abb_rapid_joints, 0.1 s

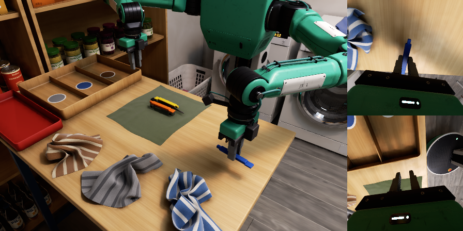R joints 101 44 -96 109 -83 89 -27, 550 -186 102, 0 0 -100, -100 -3 0, 24. L joints 87 46 -83 73 87 -93 -65, 704 375 60, 0 0 -100, -100 4 0, 15. Torso joints 554. Base. Camera 1194 588 551, -61 -54 -58, -66 75 -1
T_ROB_R: MoveAbsJ [100.7,43.6,-96.1,108.8,-82.7,88.8,-27.0], vmax, fine, tool0;
T_ROB_R: g_MoveTo 24.3;
T_ROB_L: MoveAbsJ [86.7,46.1,-83.2,73.4,86.5,-93.4,-65.5], vmax, fine, tool0;
T_ROB_L: g_MoveTo 15.3;
Set_torso [554.0];
Set_base [0.0,0.0,0.0];

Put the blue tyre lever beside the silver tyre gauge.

T_ROB_L: MoveAbsJ [86.7,45.4,-82.8,75.7,86.6,-94.0,-62.2], vmax, fine, tool0;
T_ROB_L: g_MoveTo 12.6;
